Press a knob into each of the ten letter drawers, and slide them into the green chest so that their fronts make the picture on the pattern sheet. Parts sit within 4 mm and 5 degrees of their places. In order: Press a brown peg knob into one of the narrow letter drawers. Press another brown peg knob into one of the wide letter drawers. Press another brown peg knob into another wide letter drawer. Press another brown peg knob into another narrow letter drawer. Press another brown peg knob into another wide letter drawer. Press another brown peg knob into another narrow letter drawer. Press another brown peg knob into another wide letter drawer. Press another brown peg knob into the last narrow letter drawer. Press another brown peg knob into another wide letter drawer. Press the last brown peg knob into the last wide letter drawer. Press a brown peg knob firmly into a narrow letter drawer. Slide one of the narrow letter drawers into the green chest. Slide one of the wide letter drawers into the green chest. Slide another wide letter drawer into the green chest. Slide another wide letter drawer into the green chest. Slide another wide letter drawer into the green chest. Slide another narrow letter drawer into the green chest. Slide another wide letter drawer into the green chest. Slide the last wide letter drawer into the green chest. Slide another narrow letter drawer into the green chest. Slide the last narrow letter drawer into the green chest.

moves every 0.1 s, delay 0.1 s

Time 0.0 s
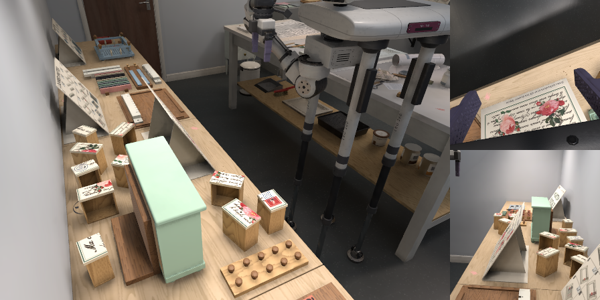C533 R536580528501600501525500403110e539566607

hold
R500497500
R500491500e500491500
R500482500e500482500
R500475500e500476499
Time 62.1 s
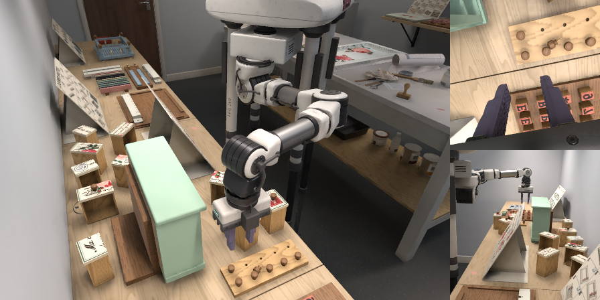C533 R510638364499600501590501543036e571587431

R500550499
R499548499
R499541500
R500534501
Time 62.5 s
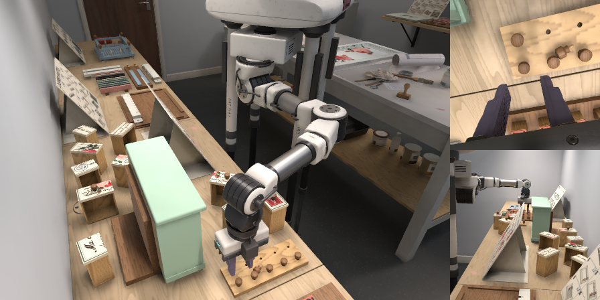C533 R510659364499600501590501543036e571597430

R501526502
R501521502
R500513501
R500507501
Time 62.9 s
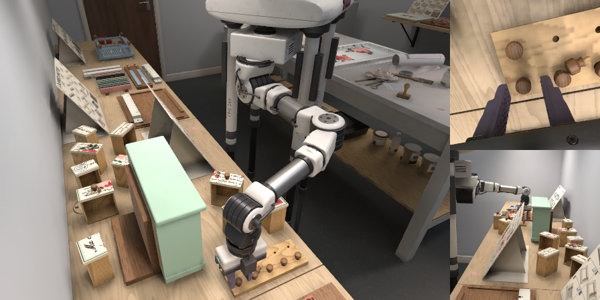C533 R510671364499600501590501543036e572603430

R500502500
hold
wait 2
R499500500500500500496
R498499500500500500464
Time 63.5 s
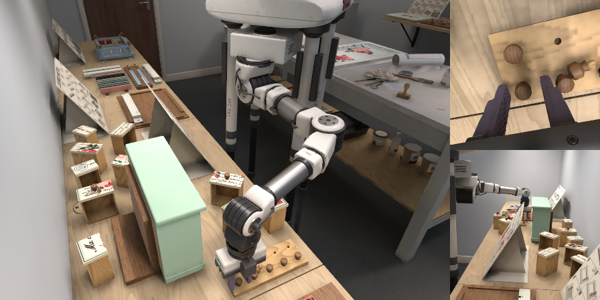C533 R510673364499600501590501543036e572604430

hold
hold
hold
hold
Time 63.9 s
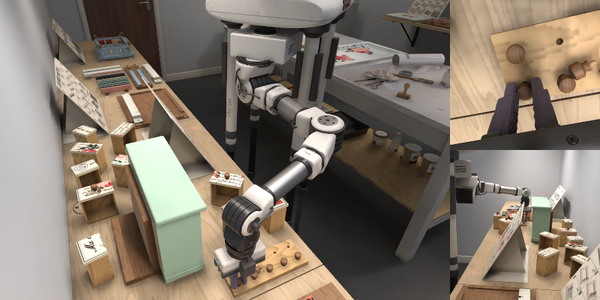C533 R510672364499600501590501543016e571604430

hold
R500499500
hold
R499497501
R499496501
R500495500
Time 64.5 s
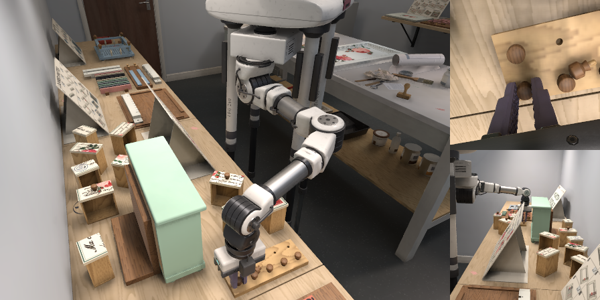C533 R510672364499600501590501543016e571603430

R500495500
R499493500
R499490500
R499486500
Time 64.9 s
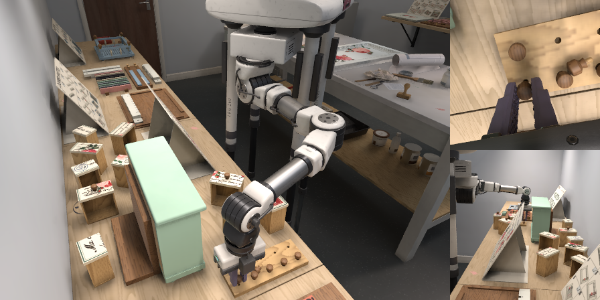C533 R510670364499600501590501543016e571602430

R500481499
R500474499
R499468499
R500460500
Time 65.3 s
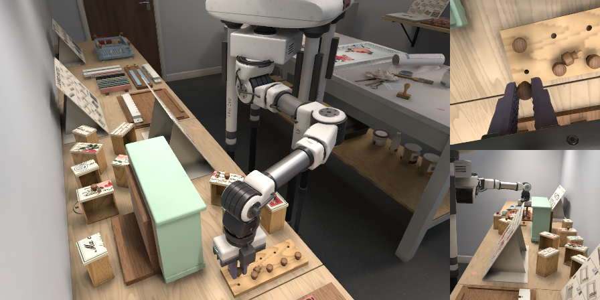C533 R509660364499600501590501543016e571598430

R500454500
R500450501
R497449501
R493449502
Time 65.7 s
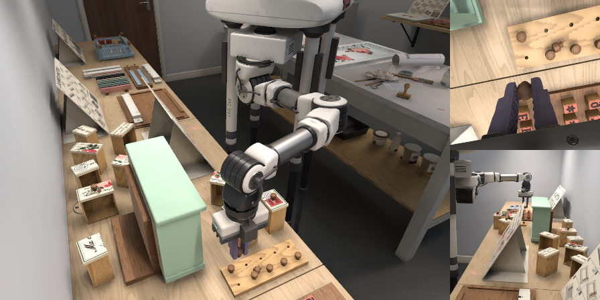C533 R509644364499600501590501543016e571589431

R488450503
R480453505
R473457505
R465465507
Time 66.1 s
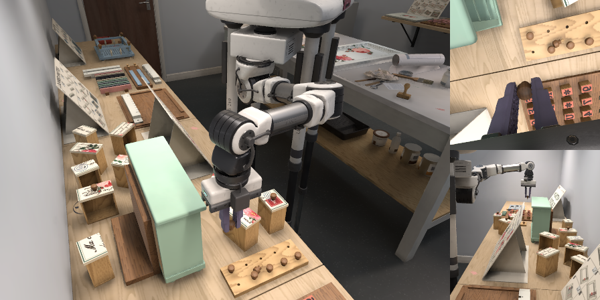C533 R503621366499600501590501543016e566579431

R459473509
R454481510
R450487509
R449493507
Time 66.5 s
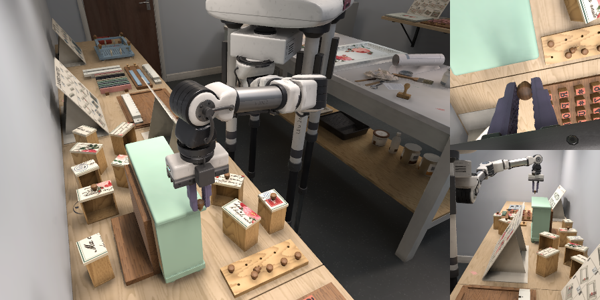C533 R486610370499600501590501543016e554573428

R450497505
R449502506
R448505507
R447508507
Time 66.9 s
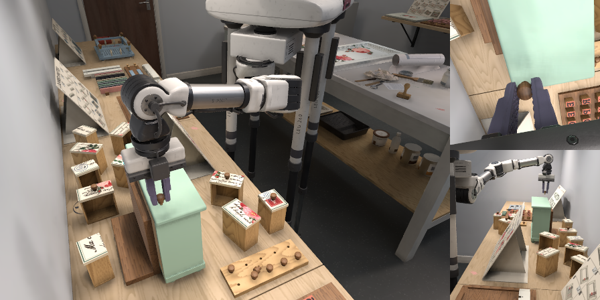C533 R465610373499600501590500543016e537572426

R447509507
R448511506
R450513504
R453518503
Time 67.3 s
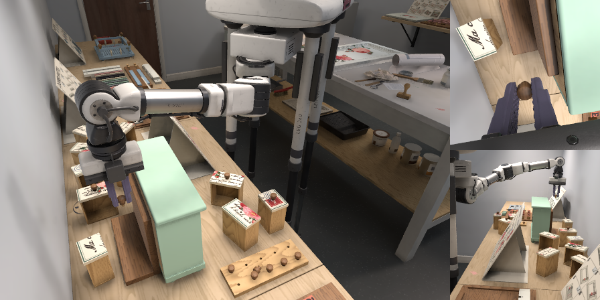C533 R443614375499600501590500543016e518574425

R455522502
R461529500
R468535500
R479538499
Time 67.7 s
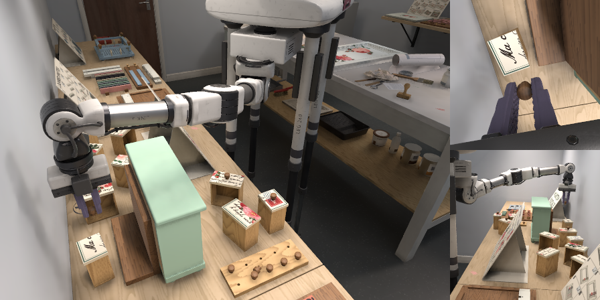C533 R426624376499600501590500543016e499580428

R487536500
R493532500
R495527500
R498521500
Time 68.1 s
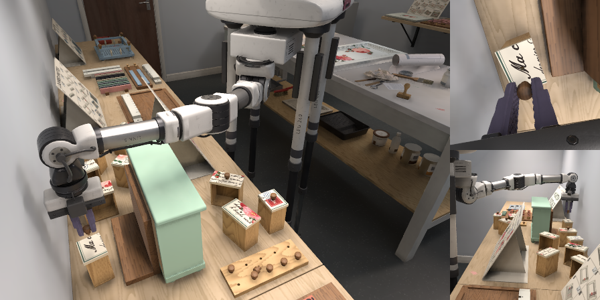C533 R421637376499600501590501543016e494587429

R499516500
R500510500
R500506500
hold
